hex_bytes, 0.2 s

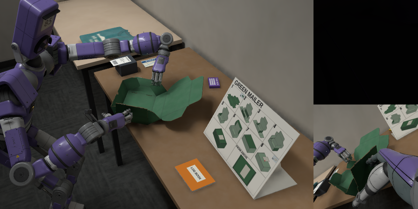R -244 909 1256, -11 34 93, 99 1 12, 96, tips 15 -12 123, 21 106 124, 4 106 125, -13 107 122. L -65 937 1567, -14 99 4, 26 0 97, 36, tips 15 -21 125, 21 -72 126, 4 -72 126, -12 -73 122. Base. Camera 1818, -4 57 82, 100 7 0

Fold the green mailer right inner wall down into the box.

8008008008008008000008008008008008008008008008008008008007C28068D8800800800A07800800800800800800800800800800800800800800800
